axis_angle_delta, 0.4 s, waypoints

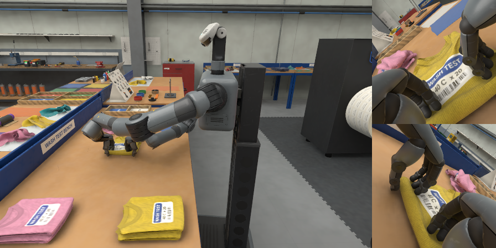R 499 29 22, 16 -14 -98, 72 -66 21, 33, tips 16 23 123, 26 72 125, 6 72 125, -15 72 121. L 622 35 21, 1 -14 -99, -4 99 -14, 32, tips 17 -22 124, 26 -70 125, 6 -70 125, -15 -71 121. Base. Camera 78 1122 606, 10 -93 -35, -99 -11 1

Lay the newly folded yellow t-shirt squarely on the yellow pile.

right position: 0.1 -0.1 -0.3; rotation: -0.46 0.86 -0.20 0.2; gripper: 2.5; thumb: 0.1 0.6 -0.1; index: 0.0 -0.4 -0.1; middle: 0.0 -0.2 -0.1; ring: 0.1 -0.6 0.0
left position: 0.1 0.0 -0.2; rotation: 0.75 0.64 0.17 0.1; gripper: 2.6; thumb: 0.0 -0.4 -0.1; index: 0.0 0.3 -0.1; middle: 0.0 0.1 0.0; ring: 0.1 0.6 0.0
base: 0.0 0.0 0.1
